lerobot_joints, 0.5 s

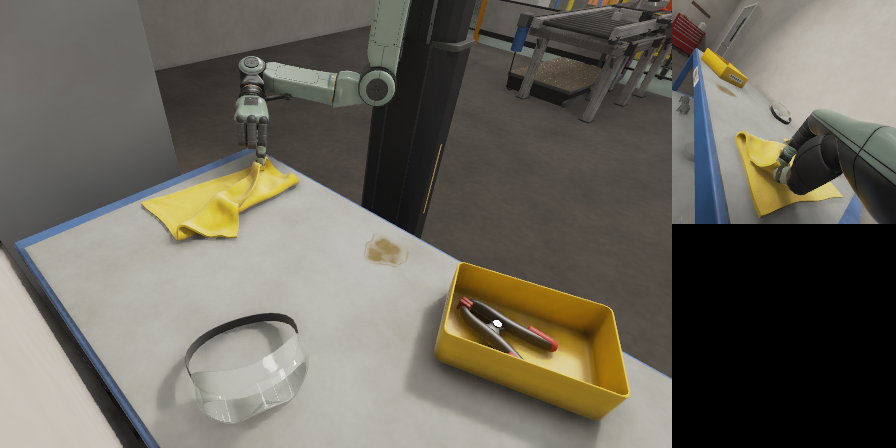R joints 54 -5 101 67 -103 -90, 416 -106 44, 33 36 -87, 58 65 49, 0, tips 18 44 148, 23 63 151, 8 54 75, -14 52 67. Torso joints 730. Camera 921 573 525, -60 -49 -64, -67 74 5
{"j1.pos": 54.2, "j2.pos": -4.7, "j3.pos": 100.7, "j4.pos": 67.1, "j5.pos": -103.5, "j6.pos": -89.6, "grip.pos": 0, "thumb_x.pos": 18.4, "thumb_y.pos": 44.5, "thumb_z.pos": 148.3, "index_x.pos": 22.7, "index_y.pos": 63.0, "index_z.pos": 150.6, "middle_x.pos": 8.1, "middle_y.pos": 54.4, "middle_z.pos": 75.4, "ring_x.pos": -13.5, "ring_y.pos": 51.5, "ring_z.pos": 67.0, "t1.pos": 730.0}

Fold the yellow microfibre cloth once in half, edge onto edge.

{"j1.pos": 55.4, "j2.pos": -4.9, "j3.pos": 98.0, "j4.pos": 67.4, "j5.pos": -102.5, "j6.pos": -92.0, "grip.pos": 0, "thumb_x.pos": 24.2, "thumb_y.pos": 79.7, "thumb_z.pos": 132.5, "index_x.pos": 29.2, "index_y.pos": 27.3, "index_z.pos": 131.7, "middle_x.pos": 8.1, "middle_y.pos": 54.0, "middle_z.pos": 75.6, "ring_x.pos": -13.5, "ring_y.pos": 51.6, "ring_z.pos": 67.0, "t1.pos": 730.0}
